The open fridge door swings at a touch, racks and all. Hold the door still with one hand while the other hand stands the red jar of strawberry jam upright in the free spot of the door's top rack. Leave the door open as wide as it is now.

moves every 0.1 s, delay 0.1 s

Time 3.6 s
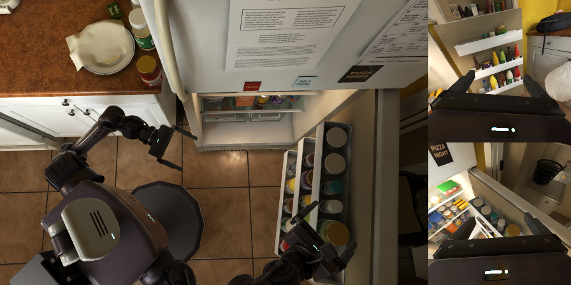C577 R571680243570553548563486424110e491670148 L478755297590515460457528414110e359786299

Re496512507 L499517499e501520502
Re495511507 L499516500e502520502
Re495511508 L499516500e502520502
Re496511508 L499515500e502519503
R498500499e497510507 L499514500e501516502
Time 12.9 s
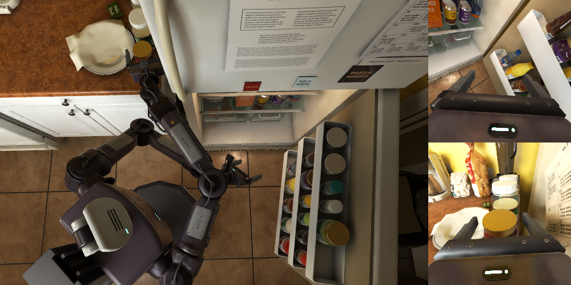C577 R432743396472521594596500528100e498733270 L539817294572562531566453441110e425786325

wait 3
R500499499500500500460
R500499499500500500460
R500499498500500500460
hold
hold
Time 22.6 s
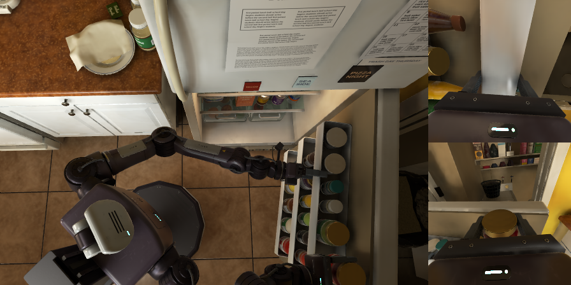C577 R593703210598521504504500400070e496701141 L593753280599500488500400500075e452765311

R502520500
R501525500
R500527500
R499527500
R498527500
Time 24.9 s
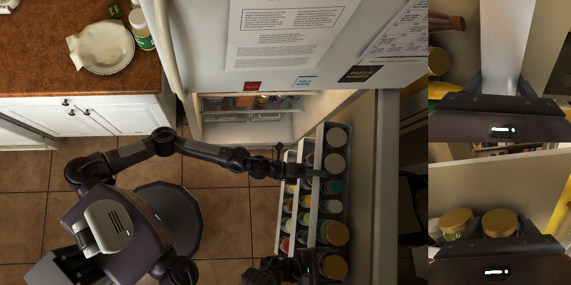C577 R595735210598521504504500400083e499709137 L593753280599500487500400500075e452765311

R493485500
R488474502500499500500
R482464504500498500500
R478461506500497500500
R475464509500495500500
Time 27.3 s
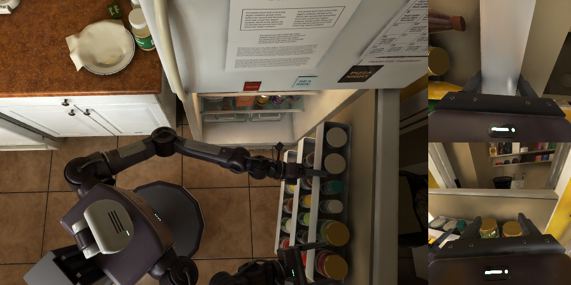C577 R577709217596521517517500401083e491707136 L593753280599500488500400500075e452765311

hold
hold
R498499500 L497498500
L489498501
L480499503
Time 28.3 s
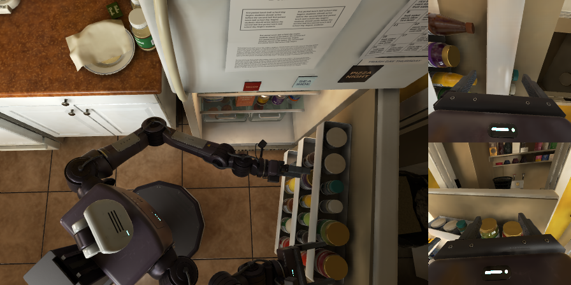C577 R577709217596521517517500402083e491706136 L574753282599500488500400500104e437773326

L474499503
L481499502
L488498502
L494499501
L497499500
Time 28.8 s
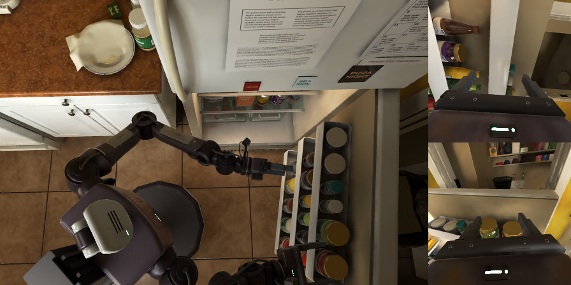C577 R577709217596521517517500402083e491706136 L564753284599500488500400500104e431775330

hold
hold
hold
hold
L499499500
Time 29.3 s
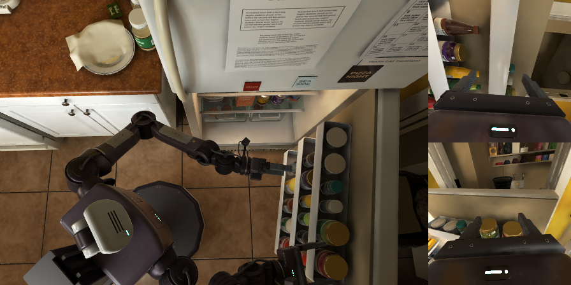C577 R577709217596521517517500402083e491706136 L563753284599500488500400500104e430775330

hold
hold
hold
hold
hold
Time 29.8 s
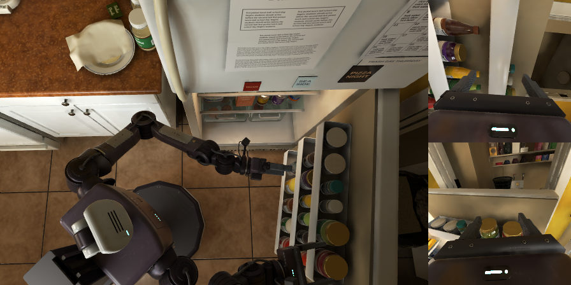C577 R577709217596521517517500401083e491706136 L564753284599500488500400500104e430775330

done
